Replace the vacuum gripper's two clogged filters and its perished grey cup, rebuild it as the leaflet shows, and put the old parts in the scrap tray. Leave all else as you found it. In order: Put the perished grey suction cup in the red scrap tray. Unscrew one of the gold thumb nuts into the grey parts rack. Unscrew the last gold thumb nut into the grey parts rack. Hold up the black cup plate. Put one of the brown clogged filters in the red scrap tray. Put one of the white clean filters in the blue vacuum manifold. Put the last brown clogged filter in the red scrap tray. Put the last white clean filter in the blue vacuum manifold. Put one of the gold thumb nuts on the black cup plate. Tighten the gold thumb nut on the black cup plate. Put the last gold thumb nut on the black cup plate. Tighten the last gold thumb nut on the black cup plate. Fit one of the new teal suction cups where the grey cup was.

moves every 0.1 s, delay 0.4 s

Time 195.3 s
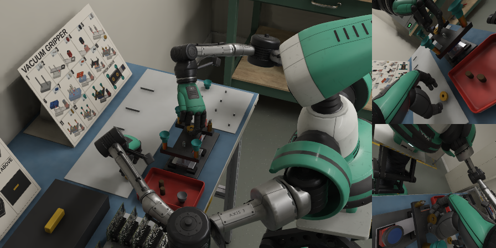C542 R510765544484599495534501406019t514530624i524564625m506565625r490543556l478542551e570744614 L464779518484599507464501407040t515480625i524426626m506426625r490460566l479461560e508738427

R500500500500548500500t503511497i499492498m500493497
R500499500500530501500t500503499i500497499m500498499
R501500501500506501500t499499500i499500500m500501500
R501500502500478500500t499499500i499501500m500501500
R501500503500457500500t499498500i500501500m500502500
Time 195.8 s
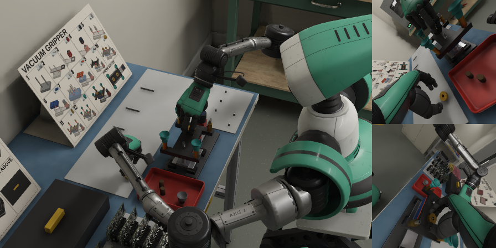C542 R510765544486599509448501414019t515531624i524565625m506565626r490543556l478542551e581739622 L464779518484599507464501407040t515480625i524426626m506426625r490460566l479461560e508738427

R501500503500446500500t500497500i500501500m500502500
R500500502499443500500t500496500i500502500m500503500
R499500501499442500500i500502499
R498499501499443500500t501501500i500497500m500497499r500498508l501498506e465501475
R499499500499461500500t501505500i500495500m500494499r500497510l501497509
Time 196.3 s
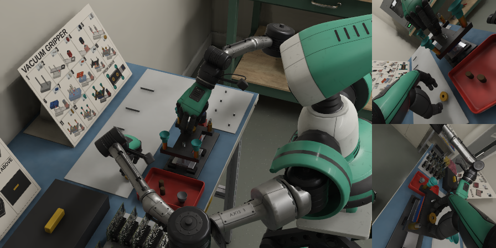C542 R511765544485599509454501411024t514529624i524569626m506568626r490543556l478542551e581740622 L464779518484599507464501407040t515480625i524426626m506426625r490460566l479461560e508738427

Rt501504500
Rt501500500i500499500m500499500
R500499501501503500500t501504499i499497499m500498499r501500500l500501500
R500500500501521500500t501511497i499494499m500494498r500500497l501500498
R501500499501544500500t501515496i499492498m500492497l501500497
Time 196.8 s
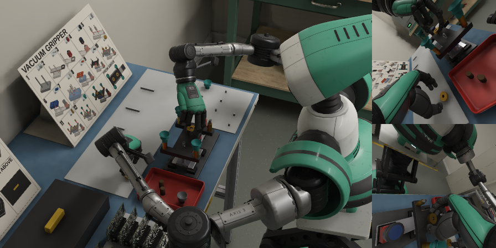C542 R510766544485598492547500412025t514528624i524567626m506568625r490541563l479539556e568743613 L464779518484599507464501407040t515480625i524426626m506426625r490460566l479461560e508738427

R502500499500555500500r500500497l501500497e533493524
R501500499500556500500t501514496i498491498m500491497r500500497
R501500499500555500500t502514496r500500497l501500498
R500500499500554501500r500500497l500500498
R500500499500541501500t501507498i499496498m500495498r500500499l500500499
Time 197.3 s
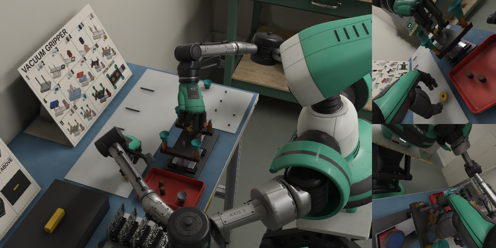C542 R510766544483599498518501402020t515531624i524565625m506567625r490540564l479539558e573743617 L464779518484599507464501407040t515480625i524426626m506426625r490460566l479461560e508738427

R500499500500520501500t499500500i501500500m499500500r500500502l500500501e498501499
R500500502500493500500t500499500i500501500m500501500r500500502
R500500502500466500500t500499500i500501500m500501500
R500500503500450500500t500498500i500502500m500502500
R500500502499444500500t500497500i500502500m500503500
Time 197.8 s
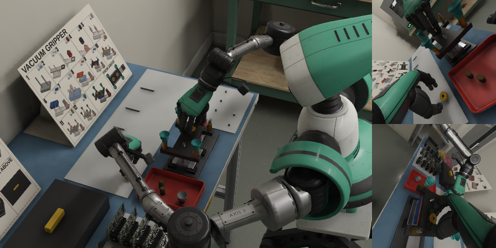C542 R511766544488599512431501428020t515531624i524565626m506567625r490540560l479539554e581737623 L464779518484599507464501407040t515480625i524426626m506426625r490460566l479461560e508738427

R499499502499442500500i500502500
R499499501499441500500m500501500
R499499500499449500500t501503501i499494500m500494500r500501504l500500504e468500476
R499499499499472500500
Rm500494499
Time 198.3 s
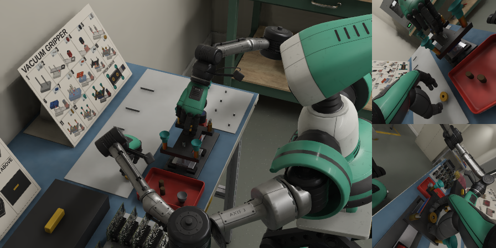C542 R511766544484599504483501401026t514529624i525569626m506570626r490540562l479539556e579742621 L464779518484599507464501407040t515480625i524426626m506426625r490460566l479461560e508738427

R501499500500501500500t500504499i499496499m500498499
R501500500500511500500t501511497i499494498m500496498r500500498l500500498
R501500499501532500500t501514495i499493497m500495497r500500497l501500497
R501499499501550500500t502514495i499493497m500494497
R502499499500556500500t502515495i499492498m500493498r500500497l501501497e532491523
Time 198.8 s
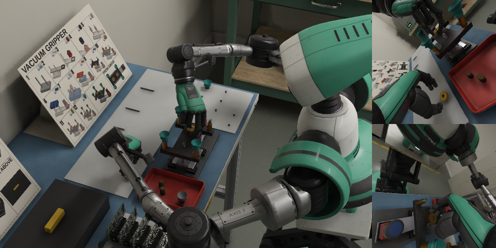C542 R510766544485599492549500413023t515529625i524566626m506567626r490541566l479539559e567743612 L464779518484599507464501407040t515480625i524426626m506426625r490460566l479461560e508738427

R501499498500555501500i499491498r500500497
R500499498500554501500l500500498
R500499499500550501500t501510497i499493498m500494498l500500499
R499499500499531501500t500504499i499498499m500498499r500500501
Rt500499500i500501500m500501500l500500501
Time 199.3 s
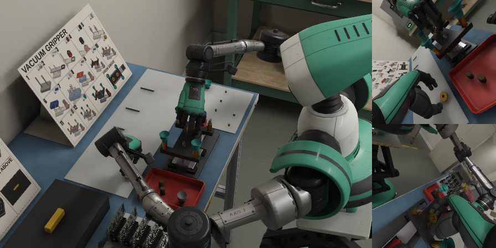C542 R511766544484599504487501401020t515531624i524565625m506567625r490541562l479539556e578742620 L464779518484599507464501407040t515480625i524426626m506426625r490460566l479461560e508738427

R500499501500501500500i500502500m500502500
Rt500499500i500502500m500502500
Rt500498500i499502500m500503500
Rt500497500i499503500
R501500500500496500500m500501500
